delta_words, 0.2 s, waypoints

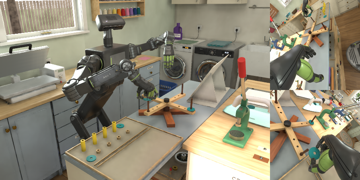R 56 506 1144, 1 100 5, 99 0 -17, 23, tips 16 20 106, 17 73 108, 6 45 64, -10 42 58, -21 41 52. L 220 457 1671, -1 100 0, 12 0 99, 72, tips 15 -3 124, 21 -90 125, 4 -90 126, -12 -91 121, -28 -93 108. Base. Camera 663, -1 36 93, 100 2 0

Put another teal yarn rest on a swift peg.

R right 2 away 6 tipaway 2 close 15t500503499i500496499m500500500r500500500l500500500 L right 0 close 1t500500501i500500501m500500500r500500500l500500500 B500500500
